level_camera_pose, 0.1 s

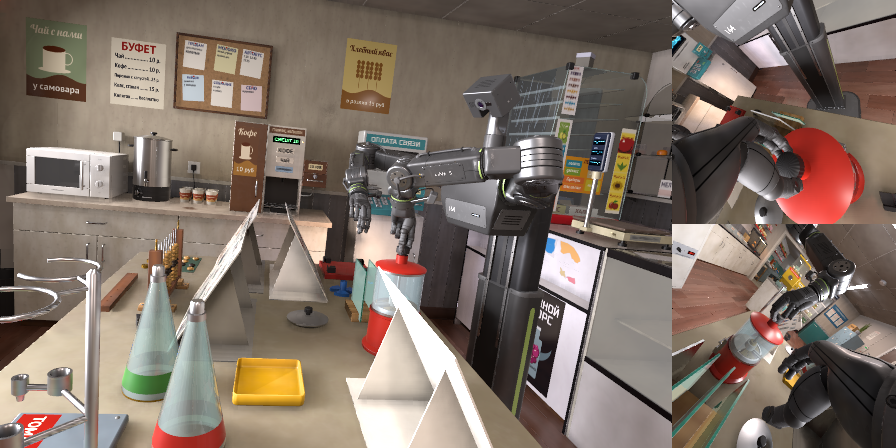R 104 237 1338, -1 96 -26, 15 -26 -95, 44, tips 13 10 104, 20 67 105, 5 68 105, -8 34 56, -18 33 50. L 200 236 1129, -8 98 -19, -36 -21 -91, 29, tips 12 -16 105, 20 -58 105, 6 -58 105, -8 -34 54, -18 -33 49. Base. Camera 508, 2 17 99, 99 -11 0
R526559584499596474515474405044t500500500i500500500m500500500r500500500l500500500 L550559532492598481464479409029t500500500i500500500m500500500r500500500l500500500 B500500500

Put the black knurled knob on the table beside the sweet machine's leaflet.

L550559532499598479496479402013t502478494i499506498m499507497r500500498l501500498
